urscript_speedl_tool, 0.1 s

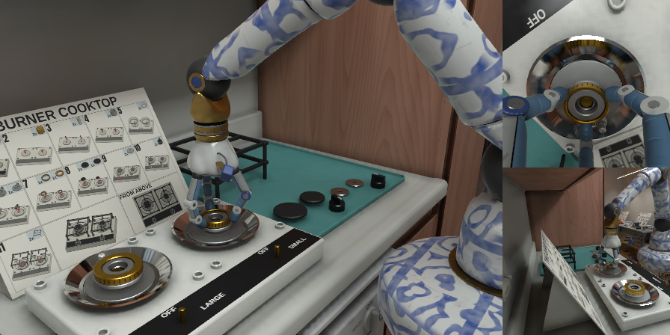R -73 391 772, 0 100 1, -98 0 18, 53, tips 0 -34 146, 30 17 146, -30 18 147. Base. Camera 472, -1 36 93, 100 2 0

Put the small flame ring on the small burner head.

speedl(in_tool([0.000, 0.000, 0.000, 0.00, 0.00, 0.00]), a=5)
rq_move(187)
set_thumb([0.000, -0.012, 0.006])
set_index([0.017, 0.005, 0.010])
set_middle([-0.026, 0.011, 0.006])
set_base([0.000, 0.000, 0.00])
